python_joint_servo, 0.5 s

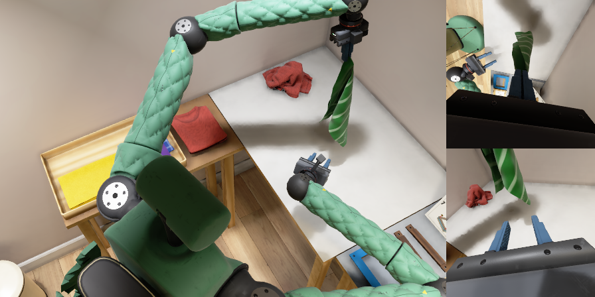R joints 68 40 -85 133 7 -82 82, 699 -28 221, 89 18 -43, 20 -98 0, 43. L joints 111 25 -92 74 -67 97 -59, 887 54 527, -5 -13 -99, 94 -35 0, 2. Torso joints 702. Base. Camera -187 -426 1620, 41 40 -82, 67 -74 -4
right.servo_j([1.188, 0.703, -1.489, 2.314, 0.118, -1.435, 1.428])
right.gripper.move(0.043)
left.servo_j([1.936, 0.430, -1.605, 1.287, -1.170, 1.699, -1.029])
left.gripper.move(0.002)
torso.move(0.702)
base.move(0.000, 0.000, 0.000)

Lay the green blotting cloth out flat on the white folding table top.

right.servo_j([1.179, 0.548, -1.497, 2.183, 0.011, -1.580, 1.472])
left.servo_j([1.933, 0.431, -1.606, 1.290, -1.172, 1.695, -1.028])
left.gripper.move(0.000)
torso.move(0.705)
